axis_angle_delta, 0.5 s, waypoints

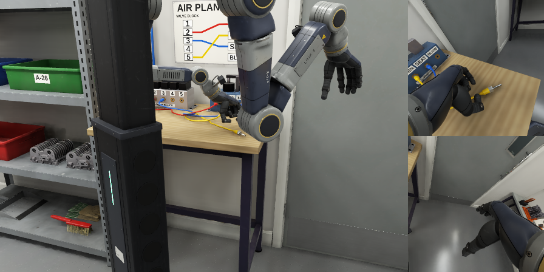R 417 -267 1071, 0 0 -100, 100 0 0, 96, tips 15 -12 123, 21 106 124, 4 106 125, -13 107 122, -28 104 102. L 430 144 882, -4 -31 -95, -99 12 0, 15, tips 17 -26 106, 17 -68 108, 6 -43 74, -10 -40 66, -22 -39 59. Base. Camera -486 -710 1276, 62 70 -34, 75 -67 -1

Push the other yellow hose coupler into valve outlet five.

right position: 0.0 0.0 0.0; rotation: -0.67 0.74 0.07 0.1
left position: -0.3 -2.5 -4.3; rotation: 0.09 0.18 0.98 0.8; gripper: 1.5; thumb: 0.0 0.0 0.0; index: 0.0 0.0 0.0; middle: 0.0 0.0 0.0; ring: 0.0 0.0 0.0; little: 0.1 0.0 0.0
base: 0.0 0.0 0.0
